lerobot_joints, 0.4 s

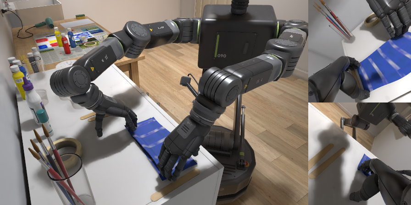R joints 113 25 -131 23 -32 113 42, 590 -355 27, 6 -6 -100, -70 71 -8, 80, tips 15 0 124, 21 94 126, 4 95 125, -13 95 122, -27 94 107. L joints 105 -17 -85 22 92 -64 -8, 671 -137 26, -6 7 -100, -70 71 9, 80, tips 15 1 124, 21 -94 125, 4 -94 125, -12 -95 122, -28 -96 107. Torso joints 169. Camera 1052 -94 482, -79 -22 -58, -25 97 -4
{"right_j1.pos": 113.4, "right_j2.pos": 25.5, "right_j3.pos": -130.9, "right_j4.pos": 22.9, "right_j5.pos": -32.3, "right_j6.pos": 112.6, "right_j7.pos": 42.1, "right_grip.pos": 83, "right_thumb_x.pos": 15.1, "right_thumb_y.pos": -0.5, "right_thumb_z.pos": 124.5, "right_index_x.pos": 21.3, "right_index_y.pos": 94.2, "right_index_z.pos": 125.6, "right_middle_x.pos": 4.1, "right_middle_y.pos": 94.6, "right_middle_z.pos": 125.4, "right_ring_x.pos": -12.5, "right_ring_y.pos": 94.8, "right_ring_z.pos": 121.6, "right_little_x.pos": -27.3, "right_little_y.pos": 94.2, "right_little_z.pos": 107.3, "left_j1.pos": 105.1, "left_j2.pos": -16.6, "left_j3.pos": -84.9, "left_j4.pos": 22.2, "left_j5.pos": 91.8, "left_j6.pos": -63.5, "left_j7.pos": -7.5, "left_grip.pos": 83, "left_thumb_x.pos": 14.6, "left_thumb_y.pos": 0.6, "left_thumb_z.pos": 124.1, "left_index_x.pos": 21.2, "left_index_y.pos": -94.3, "left_index_z.pos": 125.3, "left_middle_x.pos": 3.7, "left_middle_y.pos": -94.2, "left_middle_z.pos": 125.1, "left_ring_x.pos": -12.4, "left_ring_y.pos": -94.9, "left_ring_z.pos": 121.6, "left_little_x.pos": -27.6, "left_little_y.pos": -95.8, "left_little_z.pos": 106.7, "t1.pos": 168.9}

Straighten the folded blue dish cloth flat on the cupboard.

{"right_j1.pos": 111.5, "right_j2.pos": 24.6, "right_j3.pos": -130.7, "right_j4.pos": 20.3, "right_j5.pos": -32.5, "right_j6.pos": 112.8, "right_j7.pos": 40.7, "right_grip.pos": 83, "right_thumb_x.pos": 15.1, "right_thumb_y.pos": -0.4, "right_thumb_z.pos": 124.5, "right_index_x.pos": 21.4, "right_index_y.pos": 94.2, "right_index_z.pos": 125.6, "right_middle_x.pos": 4.1, "right_middle_y.pos": 94.6, "right_middle_z.pos": 125.3, "right_ring_x.pos": -12.5, "right_ring_y.pos": 95.3, "right_ring_z.pos": 121.4, "right_little_x.pos": -27.5, "right_little_y.pos": 96.0, "right_little_z.pos": 107.1, "left_j1.pos": 104.0, "left_j2.pos": -17.8, "left_j3.pos": -84.7, "left_j4.pos": 19.9, "left_j5.pos": 91.5, "left_j6.pos": -62.6, "left_j7.pos": -8.8, "left_grip.pos": 83, "left_thumb_x.pos": 14.7, "left_thumb_y.pos": 0.8, "left_thumb_z.pos": 124.2, "left_index_x.pos": 21.1, "left_index_y.pos": -94.4, "left_index_z.pos": 125.3, "left_middle_x.pos": 3.9, "left_middle_y.pos": -93.4, "left_middle_z.pos": 125.3, "left_ring_x.pos": -12.9, "left_ring_y.pos": -95.4, "left_ring_z.pos": 121.1, "left_little_x.pos": -27.5, "left_little_y.pos": -95.9, "left_little_z.pos": 106.8, "t1.pos": 168.9}
